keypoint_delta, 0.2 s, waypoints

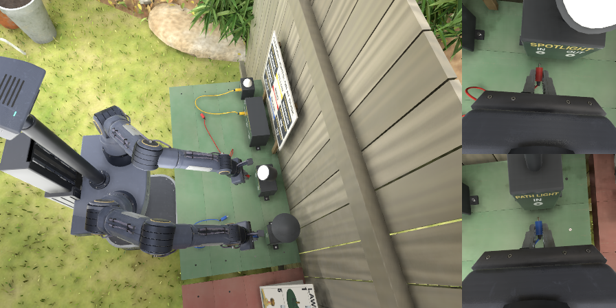R 162 1263 139, 50 86 7, 14 0 -99, 14. L 128 1261 417, 49 87 6, 13 0 -99, 14. Base. Camera 1315, 4 92 39, 100 -5 0

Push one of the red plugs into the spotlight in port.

R500500500502500486498500513 L505501501499500513502500486 B500500500
